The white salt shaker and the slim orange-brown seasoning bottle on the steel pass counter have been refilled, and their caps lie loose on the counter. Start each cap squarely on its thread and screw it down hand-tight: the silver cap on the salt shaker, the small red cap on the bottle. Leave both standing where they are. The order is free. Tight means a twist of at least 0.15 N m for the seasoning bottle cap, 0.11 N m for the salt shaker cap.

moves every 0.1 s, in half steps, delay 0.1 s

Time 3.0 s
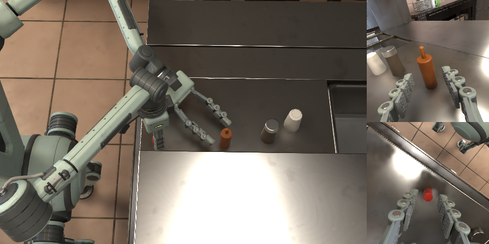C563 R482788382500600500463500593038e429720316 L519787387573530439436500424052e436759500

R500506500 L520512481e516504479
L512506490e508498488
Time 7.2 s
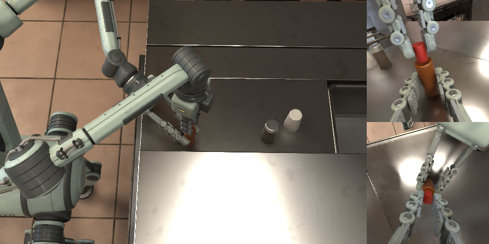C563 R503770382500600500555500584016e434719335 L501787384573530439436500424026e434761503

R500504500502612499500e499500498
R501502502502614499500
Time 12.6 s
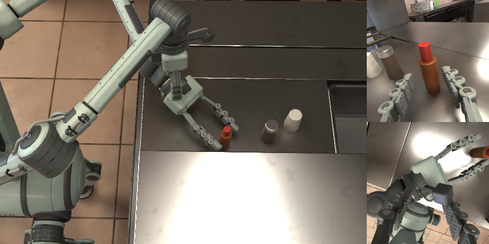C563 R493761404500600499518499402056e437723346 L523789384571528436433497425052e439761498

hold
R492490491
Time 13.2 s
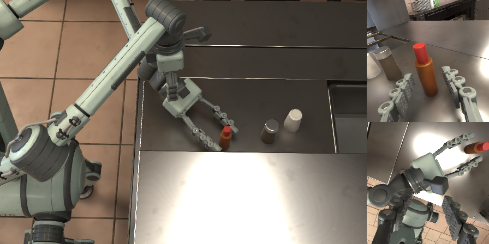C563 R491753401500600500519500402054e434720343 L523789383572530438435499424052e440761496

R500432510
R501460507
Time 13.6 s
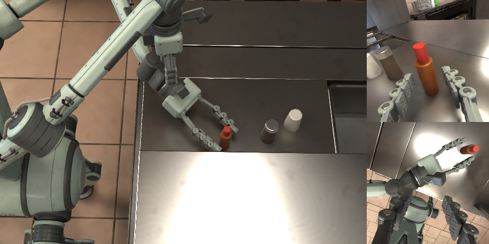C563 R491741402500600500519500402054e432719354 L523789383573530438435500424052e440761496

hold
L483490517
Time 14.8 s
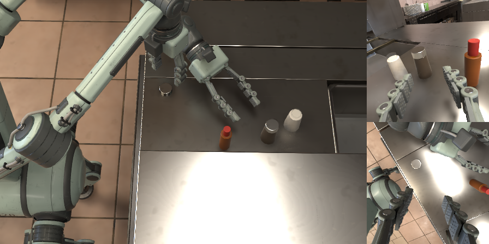C563 R490750406500600500581500442054e435721350 L538784401561529426423500436055e433737492

R497536518498412501500 L597510526502516499500e557550437
R497536515498412501500 L580508522502512499500e553560448
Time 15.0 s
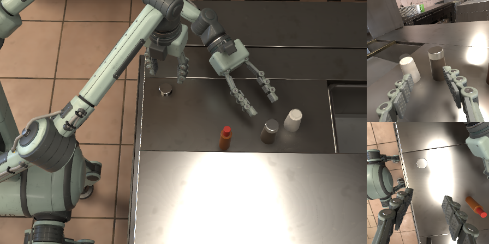C563 R490755407501600500596499472054e436723348 L549784404556529422419500442055e439737483

R497536515501412502500 L561508517501508502500
R499534514501414502500 L535504508500504500500
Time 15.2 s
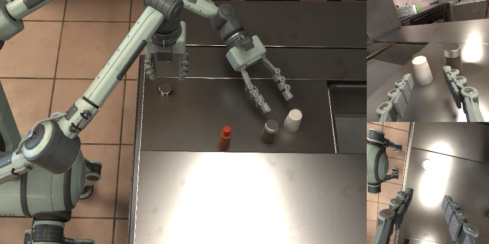C563 R490759409500600499600500506054e438725348 L557785407552530420416500446055e445744477

R497536515500414500500 L511502501
R496536517500412500500
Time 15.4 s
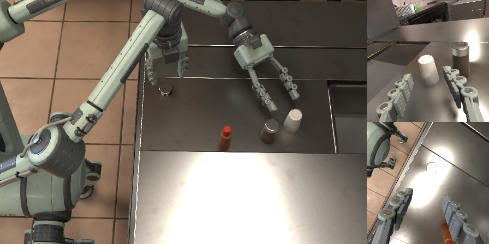C563 R490763411500600500592500538054e440728347 L560785407550530419415500448055e448748472

R497536515500412500500
R497536515500412500500e512520498
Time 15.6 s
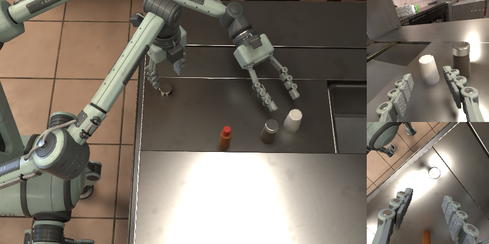C563 R489766412500600500580500560054e442730347 L560785407550530419415500447055e448748472

R496536517500412500500e510518500
R497536515500414500500e511522501 L500500500
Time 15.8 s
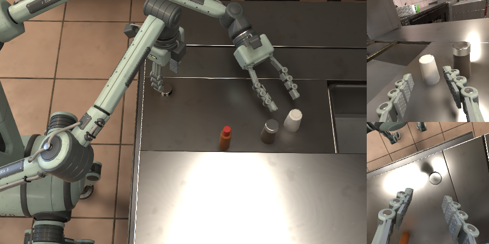C563 R489771414500600500548500588054e443733347 L560785407551530419415500447055e448748473

R497536515501412502500e514526501
R497536515500412500500
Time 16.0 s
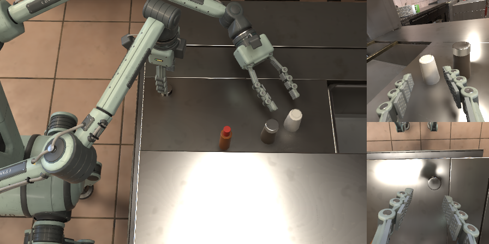C563 R489775416500600500516500599054e444735347 L560785407551529419415500447055e448748473

R497536515500414500500
R497532515500422500500
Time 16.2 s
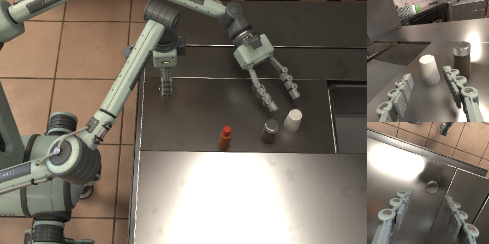C563 R488779418500600500483500598054e446738347 L560785407551529419415500447055e448748473

R499528511500434500500
R498516507500460500500
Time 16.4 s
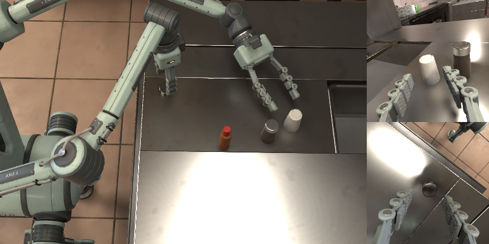C563 R488782419500600500455500590054e447741347 L560785407551529419415500447055e448748473

hold
hold
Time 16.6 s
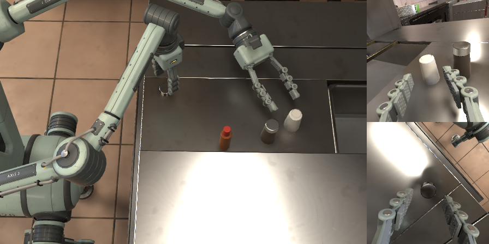C563 R488784420500600500446500584054e448743348 L560785407551529419415500447055e448748473

hold
R500520500 L508508485
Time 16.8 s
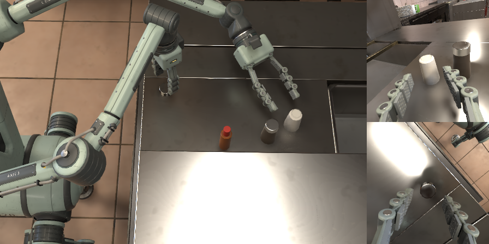C563 R488784420500600500445500584054e448743348 L560785407551529419415500447055e448748473

R500540500 L516514469
R499546498 L519518463
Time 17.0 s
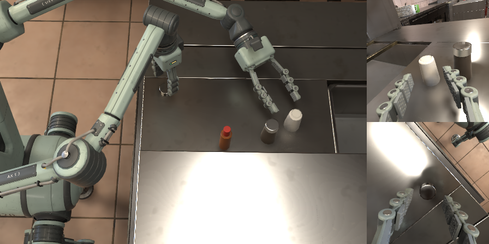C563 R488785420500600500445500584054e448743347 L561786406551529419415500447055e448749471

R498536501 L517514468
R498520501 L515512472
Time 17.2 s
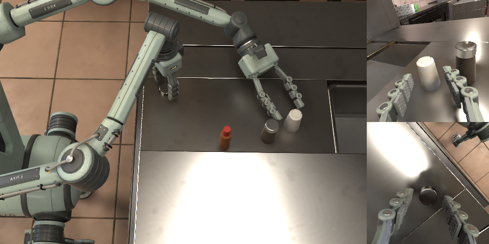C563 R487791420500600500446500584054e449746346 L563788401551530419415500447055e450751467

L516508476e509526480
R502500499 L510506487e506520492
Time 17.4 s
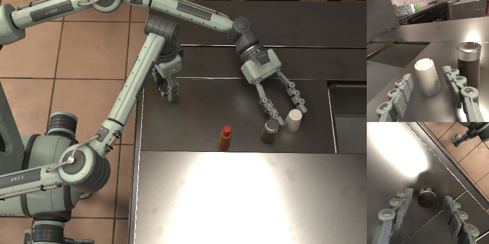C563 R487793420500600500446500584054e450747346 L565789398551530419415500447055e452754464

L503502497
hold
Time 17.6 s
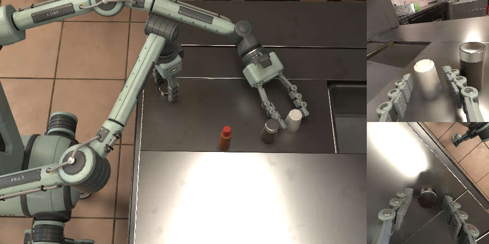C563 R488793420500600500446500584054e450747345 L566790397551530419415500447055e453757463

R500498500500500500460 L500498500500500500460
R500500500500500500460 L500500500500500500460
R500500500500500500460 L500500500500500500460
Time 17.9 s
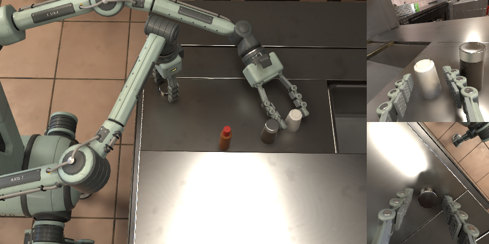C563 R488793420500600500446500584054e450747345 L566790397551530419415500447055e453757463

L500500500500500500460
R500500500500500500460 L500500500500500500460
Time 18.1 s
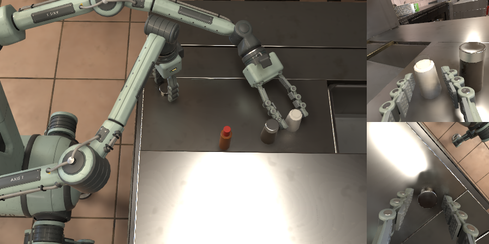C563 R487793420500600500446500584050e450747345 L566790397551530419415500447044e453757463

R500500500500500500461 L500500500500500500490
L500500500500500500490
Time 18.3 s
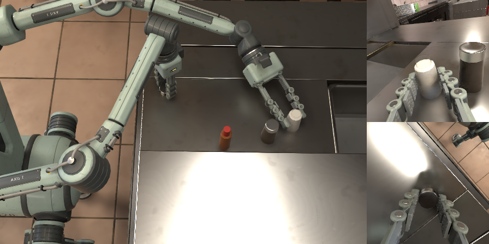C563 R488793420500600500446500584033e450747345 L566790397551530419415500447035e453757463

L500500500500500500490
hold
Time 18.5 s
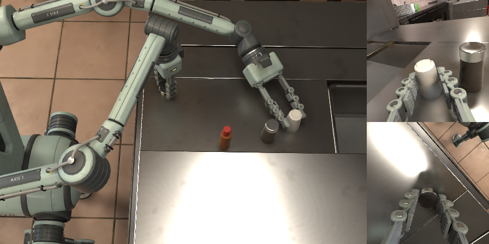C563 R488793420500600500446500584033e450747345 L566790397551530419415500447035e453757463

hold
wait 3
R502478499 L487486513500498500500
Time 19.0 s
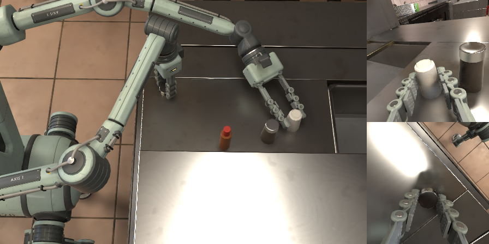C563 R488793420500600500446500584032e450747345 L566790397551530419415500447035e453757463

R503454495 L470474527
R511440475 L441472541500498500500
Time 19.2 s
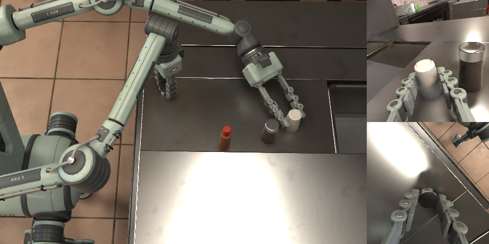C563 R488793420500600500446500584032e449746346 L566790397551530419415500447035e452755465

R524440454500502500500 L419484541500496500500
R537450435 L408494514500492500500
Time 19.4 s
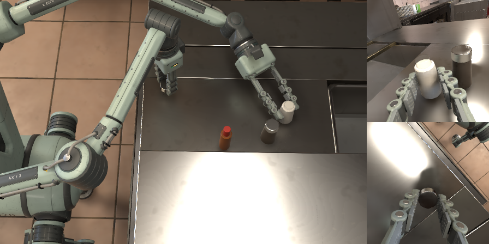C563 R488786419500600500446500584032e448743346 L561786401552529420416500446035e447748473

R541460427500502500500 L404502481500488503500
R543466423 L401506462500486503500
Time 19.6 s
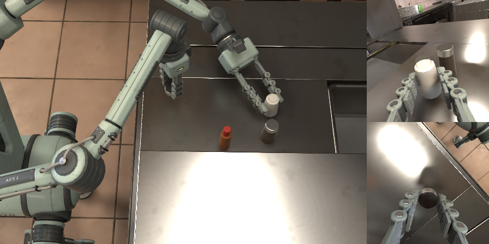C563 R493779411500600500447500585032e448741343 L549785405556529422419501442035e440742484

R542468426499502498500 L402508459500486500500
R534474441499504498500 L399508466500488500500
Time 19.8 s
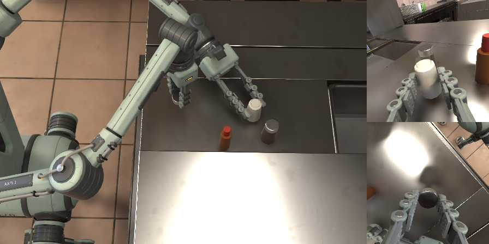C563 R496776404500600500447499585032e447740339 L541786402559529425421500438035e435741492

R525480456 L399508475501490502500
R514488476 L398504483500490500500e477560553
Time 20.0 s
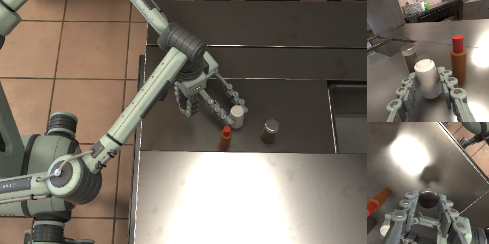C563 R502772395500600501448499585032e447740337 L527787397565530430426500433035e432747501

L400504489500490500500e476550546
L415502495498492501500e482534528
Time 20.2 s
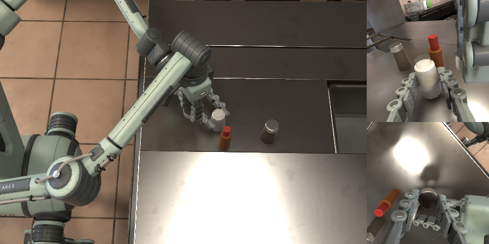C563 R503770392500600501449500586032e446739336 L519787395567530432428501430035e429753507

L438502494498496501500e487520519
L468504496e494508508
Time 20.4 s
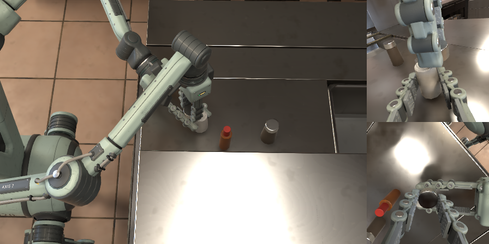C563 R503770392500600500448500586032e446739336 L506787395570530435432501427035e427757510

L490502498500500500500e500502500
Le502500499
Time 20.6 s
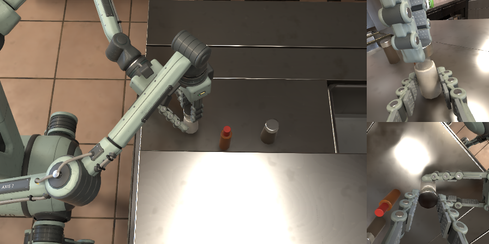C563 R503770392500600500448500586032e446739336 L502787394570530436432500426035e426759512

hold
L502502499
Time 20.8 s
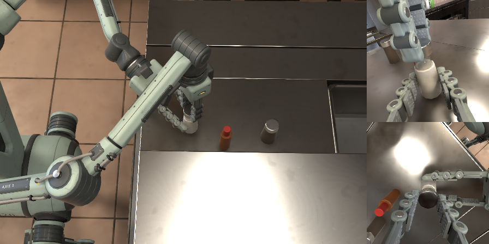C563 R503770392500600500448500586032e446739336 L501787394571530436433501426035e426758512

hold
R500506500
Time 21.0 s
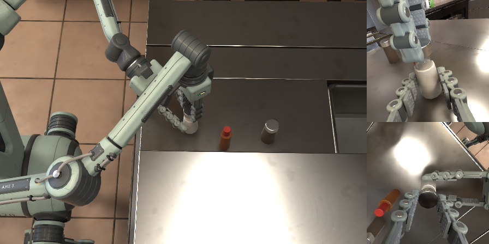C563 R503770392500600500448500586032e446739336 L501787394571530436433500426035e426759511

R498518501
R500522503e502504493
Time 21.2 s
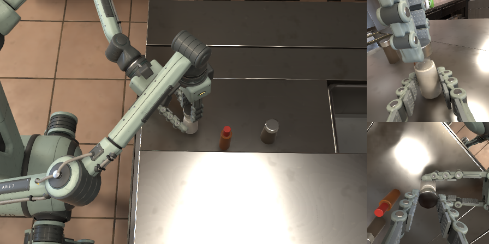C563 R503771392500600500448500586032e447739336 L502787394570530436432500426035e426759511

R501518502e501502494
R500512500500514500500
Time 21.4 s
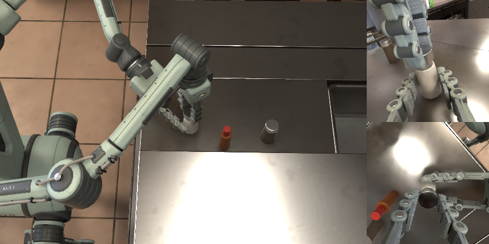C563 R503773392500600500448500586032e447740335 L502787394570530436432500426035e426759511

R500506497500540500500
R500500500501568502500
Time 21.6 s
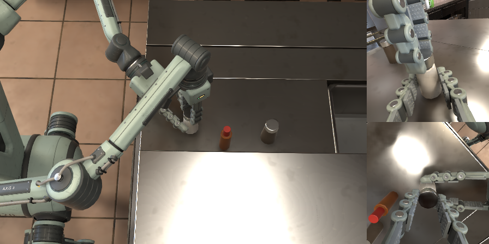C563 R503775393500600500452501588032e447740335 L501788394570530436432500426035e426759511

R500500500501592502500
R500500500500604500500 L500498500499500498500
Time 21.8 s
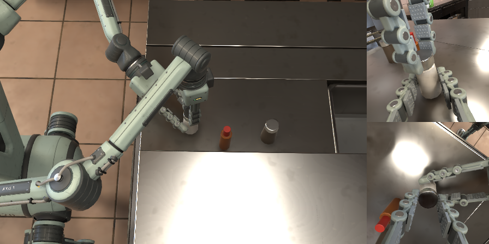C563 R503775392500600500476500597032e447740335 L502788394570530436432500426035e426758511

R500500500500606500500
R500502500501606502500
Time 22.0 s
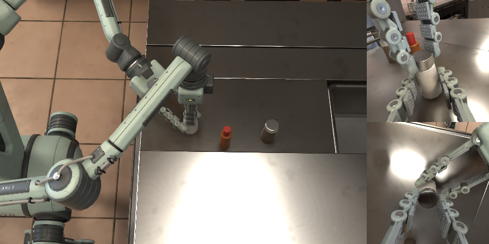C563 R503775392500600500505500600032e446739335 L502788394570530436432500426035e426759511

R500502500501608502500e493486501
R498500501500608500500
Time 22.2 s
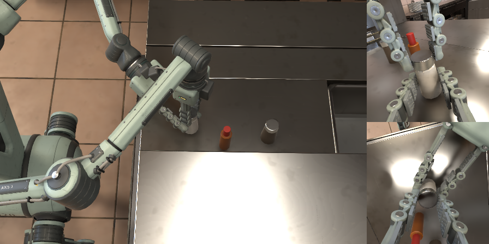C563 R503775392500600500544500590032e446739334 L502787394570530435432500426035e426759511

R498500501500606500500
R498502501498606501500
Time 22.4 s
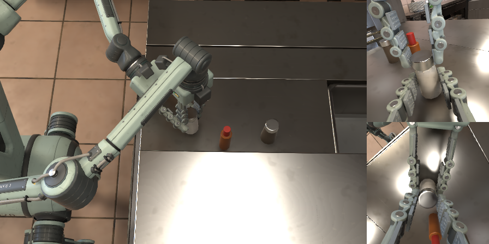C563 R503775392500600500583500556032e445737334 L502787394570530435432500426035e426759512

R500502500500608503500
R498500501501608502500
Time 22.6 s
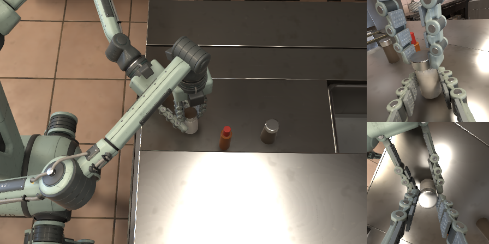C563 R503775392500600500598500519032e445736334 L502788394570530435432499426035e426759512

R498500501500608500500
R498500501498608501500
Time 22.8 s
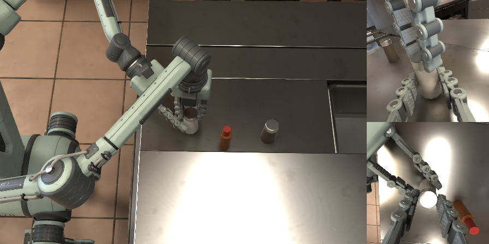C563 R503775392500600500598500478032e444735334 L502787394570530435432499426035e426759512

R500500503501608502500e492484506
R500500503501606502500
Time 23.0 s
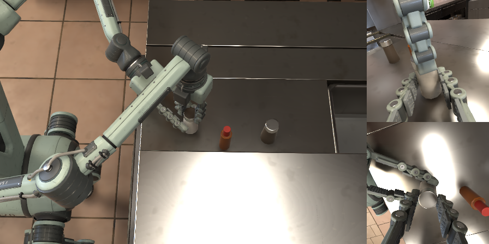C563 R503775392500600499580500441032e443733335 L502787394570530436433500426035e426759512

R498500501500606500500
R500500503500608500500
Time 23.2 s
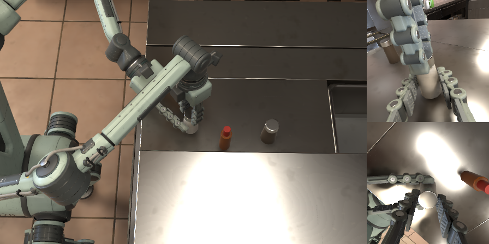C563 R503775392500600500550500414032e443732336 L502787394570530436433500426035e426759512

R501500502502608499500
R501500502502606499500
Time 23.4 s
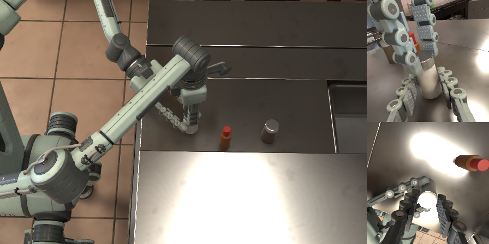C563 R503775392500600499511499401032e442730336 L502787394571529436432500426035e426759512

R500500500500606500500e488482507
R500500500500608500500
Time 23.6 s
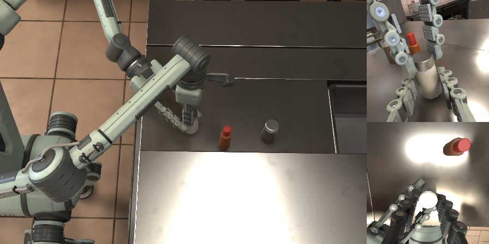C563 R503775392500600500471500404032e441729336 L502787394571530436432500426035e426759512

R500500503500608500500
R501500502500602500500 L500500500
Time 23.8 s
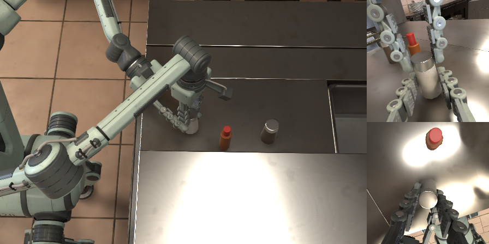C563 R503775392500600500435500424032e440727337 L502787394570530435432500426035e426759512

R501500502500594500500
R500500500500570500500
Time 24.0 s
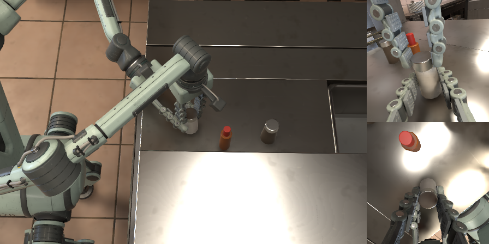C563 R503776393500600500411500454033e439726338 L502787394570529435432500427035e426759512

R500498500500534500500
hold
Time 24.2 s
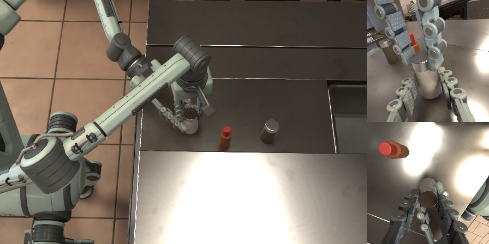C563 R503776393499600500403499476033e438725339 L502787394570529435432500427035e426759512

R500500500500502500500
hold
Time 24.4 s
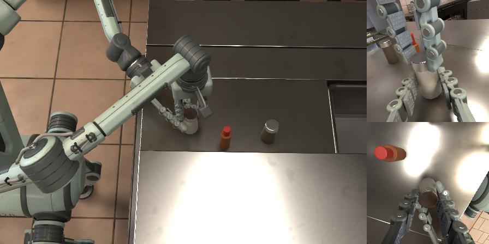C563 R503775393499600500401499484032e438725339 L501787394570529435432500427035e426759512

hold
R500498500500502500522
L500500500500496500500
hold
